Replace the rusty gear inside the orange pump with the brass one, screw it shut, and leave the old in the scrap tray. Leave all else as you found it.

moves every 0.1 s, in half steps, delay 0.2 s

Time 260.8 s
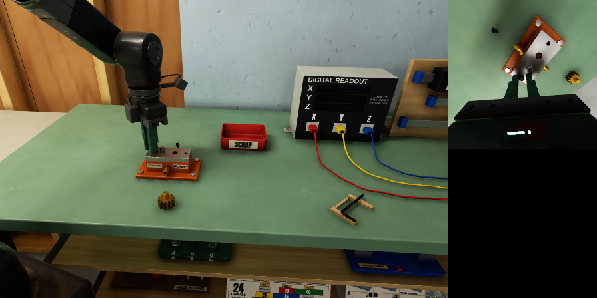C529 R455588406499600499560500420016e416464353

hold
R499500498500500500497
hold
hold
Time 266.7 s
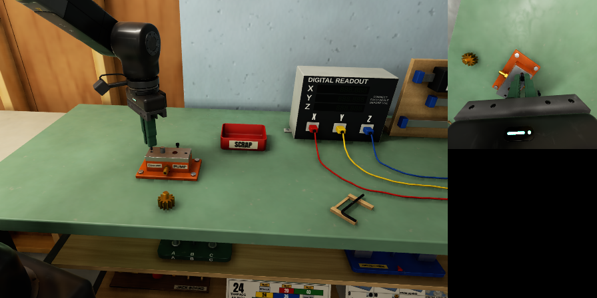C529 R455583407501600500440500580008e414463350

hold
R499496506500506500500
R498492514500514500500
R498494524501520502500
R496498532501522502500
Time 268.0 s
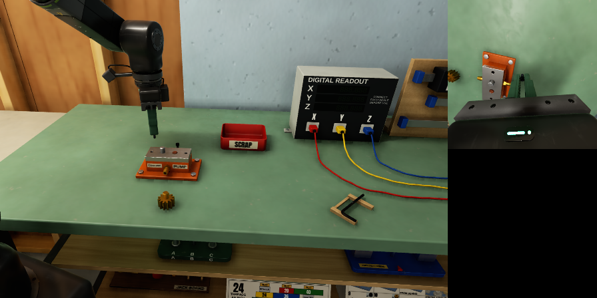C529 R454585425500600500477500597008e416467362

R498534521502518499500
R499536516502512499500
R500530507500506500500
R501520502
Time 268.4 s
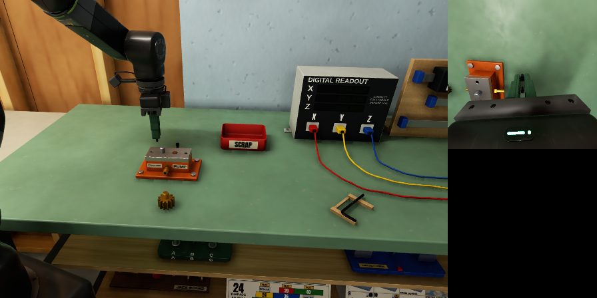C529 R454592431501600500491500600008e418471370

R500508497
hold
hold
hold
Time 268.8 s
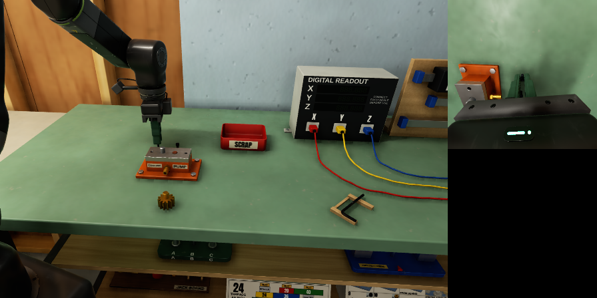C529 R454595432501600500493500600008e419473373

hold
R500500500
hold
R500502497
R500502497
hold
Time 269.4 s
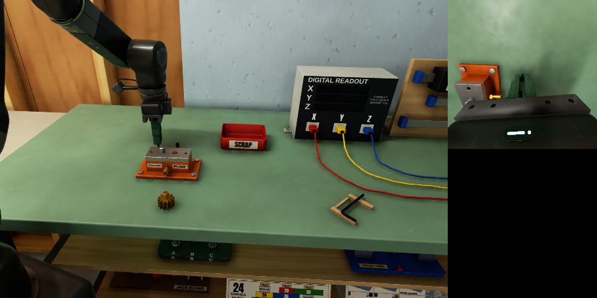C529 R454596432501600500493500600008e419473374

R499500498
R498502497
hold
R499502498
R500502500
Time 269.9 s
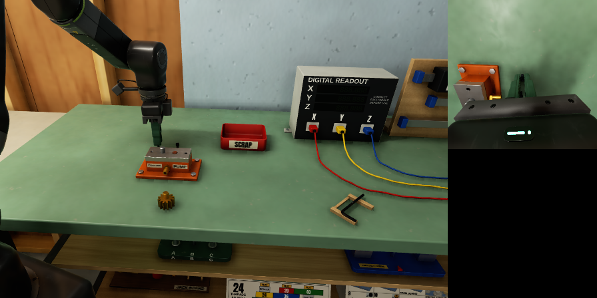C529 R454596432501600500493500600008e419474374

R500502500
hold
R499502498
hold
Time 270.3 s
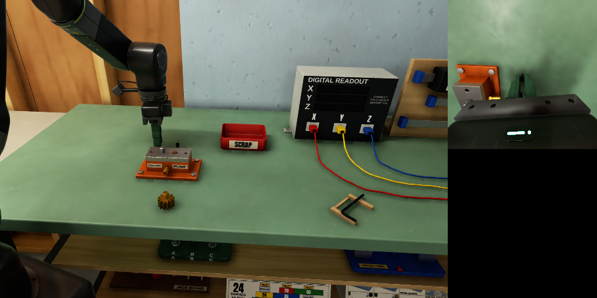C529 R454597432501600500493500600008e419474374

R499502498501502502500
R499498498500500500500
hold
hold
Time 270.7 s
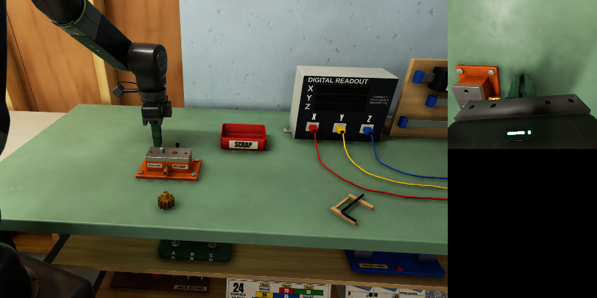C529 R454598432500600500493500600008e419474375

hold
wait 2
R500500497501502502500
hold
R499500498500500500500
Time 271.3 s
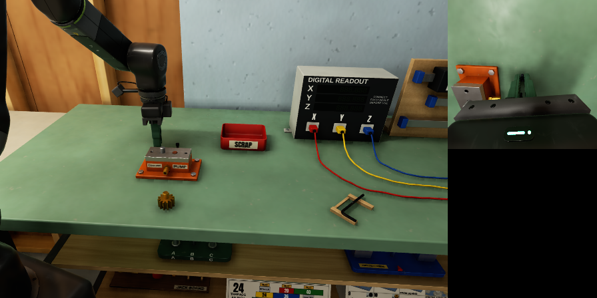C529 R454597432500600500493500600008e419474375

hold
hold
hold
R499500498500500500515
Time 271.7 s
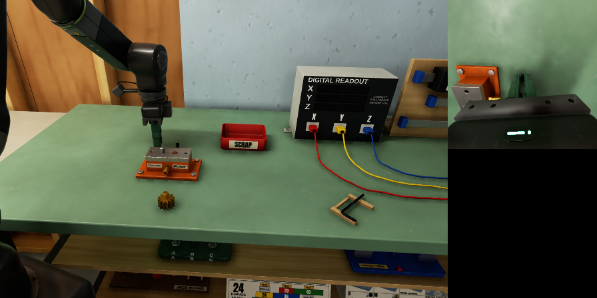C529 R454598432500600500493500600008e419474375

R500500497500500500504
hold
hold
R499500498
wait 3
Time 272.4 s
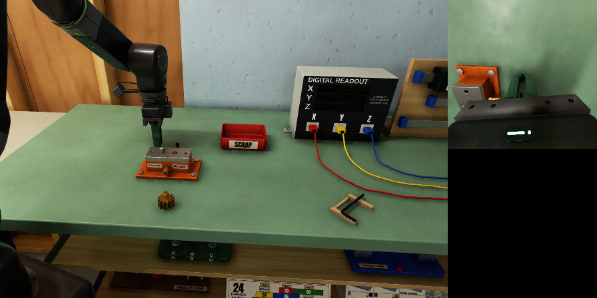C529 R454598432500600500493500600012e419474375

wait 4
R500496500500500500506
R500494500500500500515
R499490498
R500484497502500499515
R500476497
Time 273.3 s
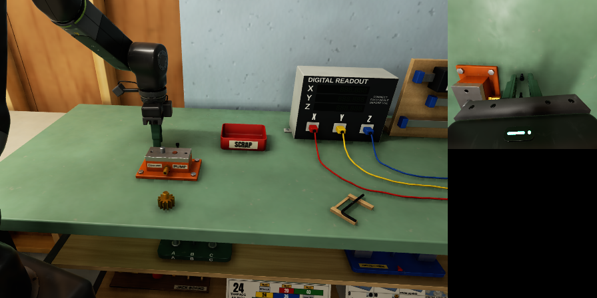C529 R454597432500600500493500600027e419474375

R500472497500500500523
R501474494
R505474489500502500500
R507466483500504500500
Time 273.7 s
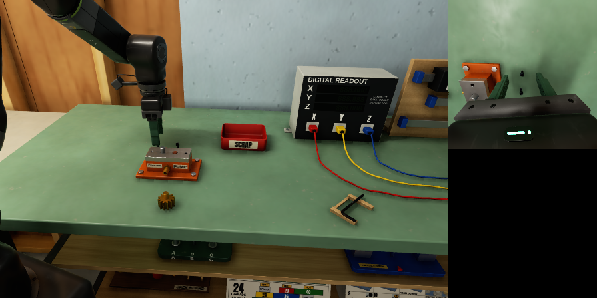C529 R454592432500600500493500600061e418472372

R509460479500504500500
R511464475500504500500
R515474469500506500500
R517484463500506500500
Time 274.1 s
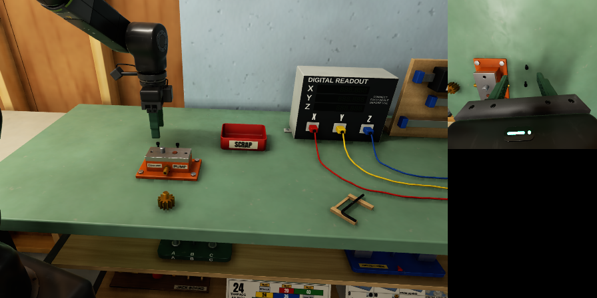C529 R456585428501600501496499600061e418469366

R520490456500506500500
R520494453500506500500
R519498452500506500500
R520498453499506498500
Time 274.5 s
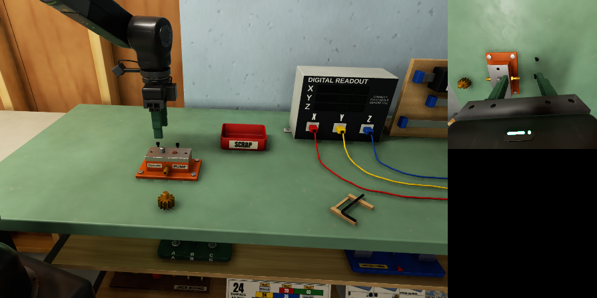C529 R460582420500600501500499600061e418467359

R520500456499506498500
R518508460500504500500
R515514467500504500500
R508518477
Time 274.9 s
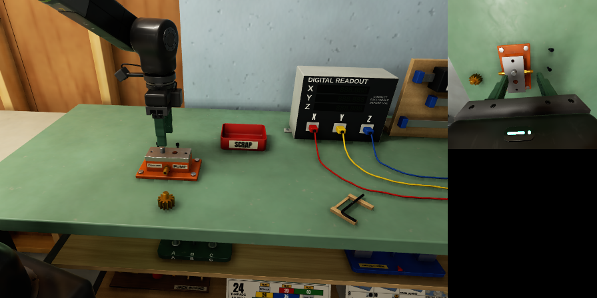C529 R464582410501600500505500600061e419465354

R505516489
R501510494
hold
hold
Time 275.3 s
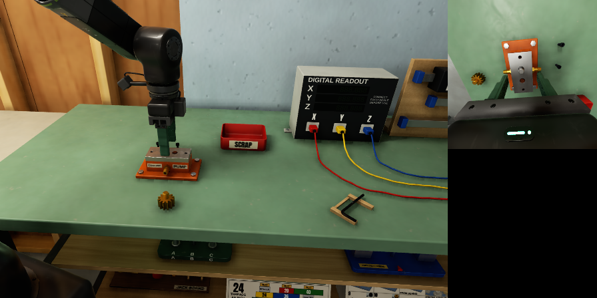C529 R466586406501600500506500600061e420465354

hold
R500502500
R500506500
R497510500
R497512500500498500500
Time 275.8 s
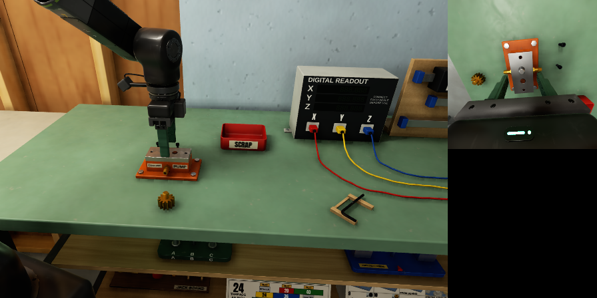C529 R466586406501600500506500600061e420465354

R499514498
R499514498
R499510498
R499506498
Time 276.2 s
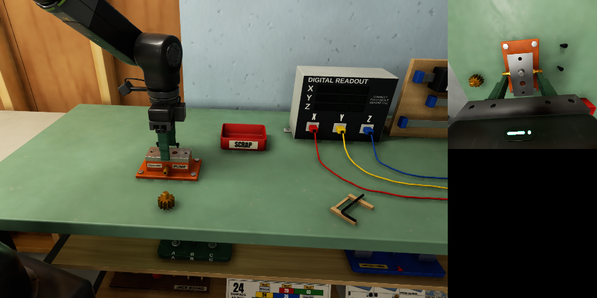C529 R466589406501600500505500600061e421466356

hold
R499500498
hold
hold
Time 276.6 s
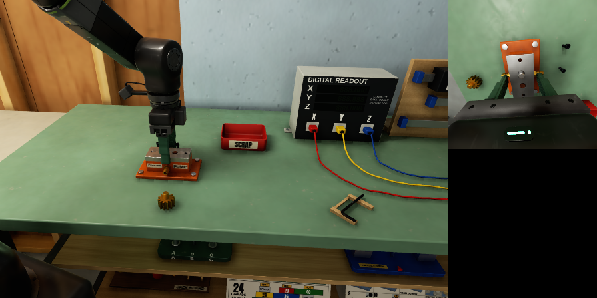C529 R466591406501600500505500600061e422466357

R499500498500500500460
R499500498500500500460
R499498498500500500460
R499498498500500500460
R499498498500500500490
R499498498500500500490
R499498498502500499490
hold
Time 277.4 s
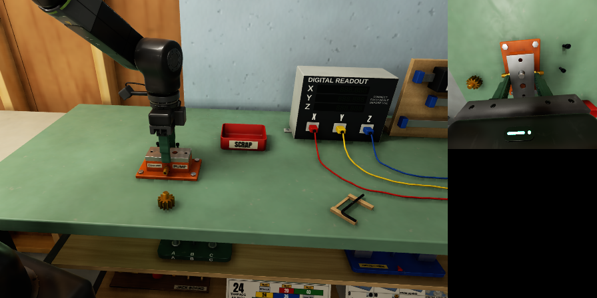C529 R466591406500600500505500600050e422466357

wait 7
R499496498
R499494498
R499490498
R500488500
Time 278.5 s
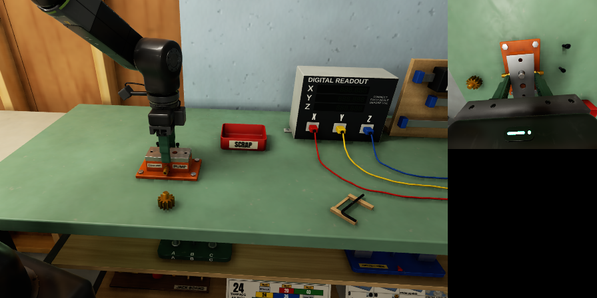C529 R466591406501600500505499600050e422466357

R499486498
R499486498
R497486500
R498488501
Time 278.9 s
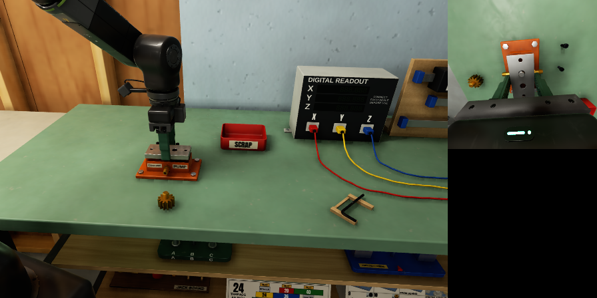C529 R466589406501600500505499600050e421466355

R499488498
R499488498
R499486498
R500486500
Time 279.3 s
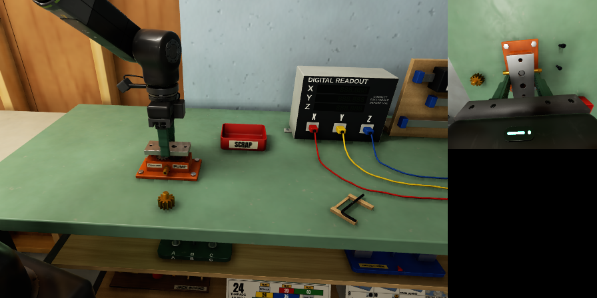C529 R466586406501600500505500600050e420465354

R500488500
R499490498
R499492498
hold
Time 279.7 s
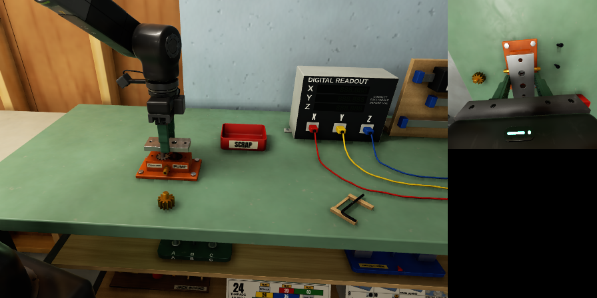C529 R466584406501600501505499600050e419465353

hold
R499498498
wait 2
R494494492
R487490485498502501500
R478488476
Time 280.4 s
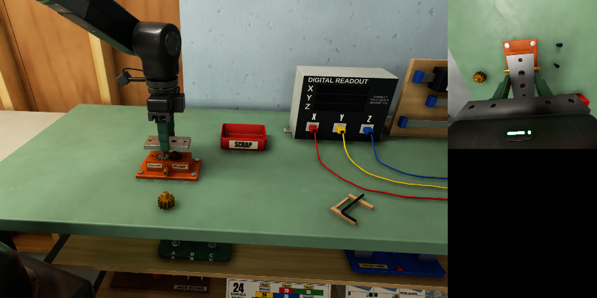C529 R466583406501600501505499600050e419464352

R471492469
R466496463
R464498464
R465500466
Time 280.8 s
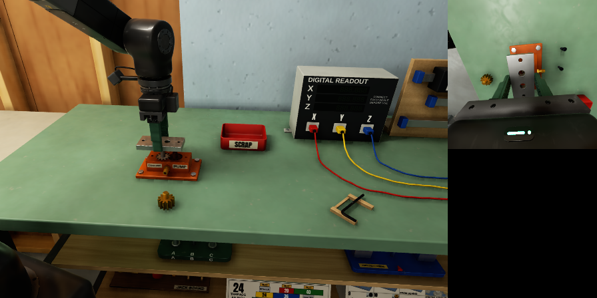C529 R462581402500600500506500600050e416463347

R467502465
R467502462
R469502461
R470504462
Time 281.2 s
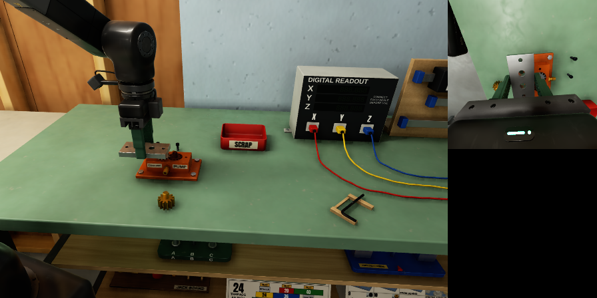C529 R454582394501600500506500600050e412460340

R473508466
R477518472
R482528478
R488538487
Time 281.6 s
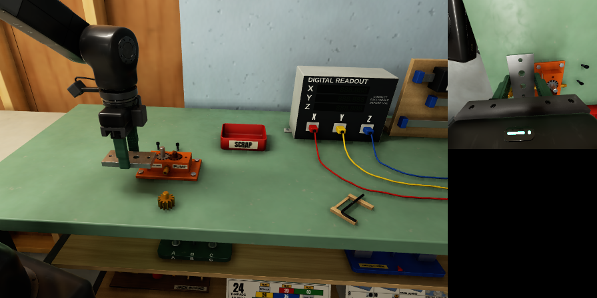C529 R448583386501600500506500600050e408459333

R493542493
R495544496
R498542497
R498534497
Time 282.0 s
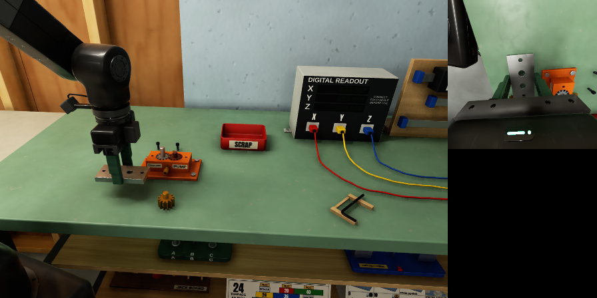C529 R445591383500600500506500600050e409460338

R499522498
R499510498
hold
hold
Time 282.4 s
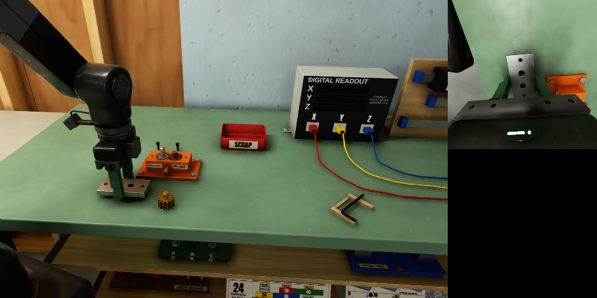C529 R445599382500600500506500600050e412462345

hold
hold
R500500500
R500502500
R500502500
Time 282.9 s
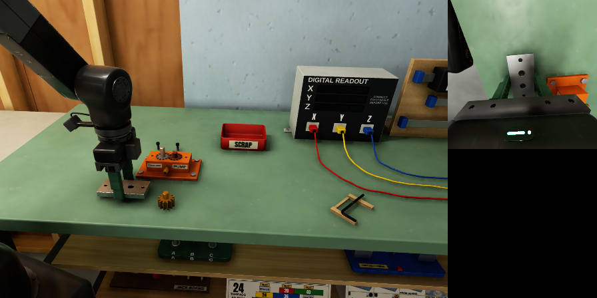C529 R445599382500600500506500600050e412462346

R500502500
R500502500
R500502500
R497502500
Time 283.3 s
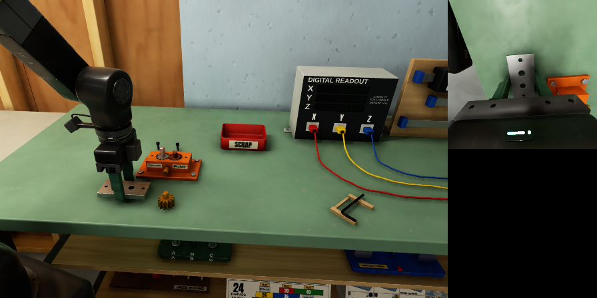C529 R445600382500600500506500600050e413462347

R497502500
hold
R500502500
hold
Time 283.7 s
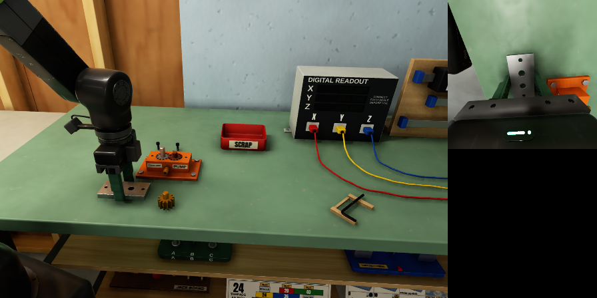C529 R444601383501600500506500600050e413462348

R500498500
hold
hold
hold
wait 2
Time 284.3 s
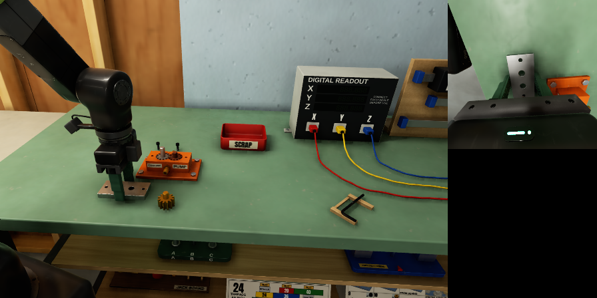C529 R445601383500600500506500600050e413462348

R499500498500500500514
R499500498500500500510
hold
hold
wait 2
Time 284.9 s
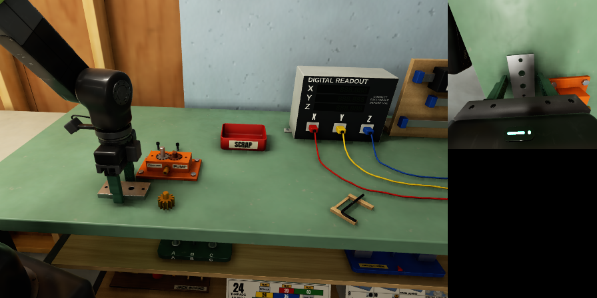C529 R444601383500600500506500600063e413462348

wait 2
R500494500
R500486500
R500476500
R500468500500500500464
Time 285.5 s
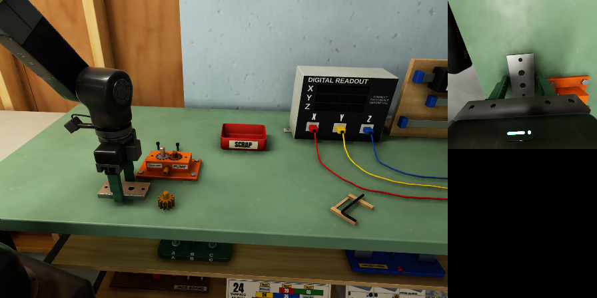C529 R444600383500600500506500600060e413462347

R504470502
R509472506
R517464510
R524454512
